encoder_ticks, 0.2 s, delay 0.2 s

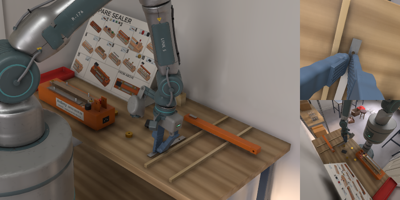R joints 11 49 118 25 16 -41, 478 -60 16, -1 12 -99, -10 99 12, 4. Torso joints 255. Base. Camera -418 -1043 895, 58 67 -47, 77 -64 4
2177,2602,3391,2329,2232,1580,4,255,0,0,2048

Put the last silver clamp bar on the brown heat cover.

2207,2580,3497,2491,2166,1382,7,255,0,0,2048
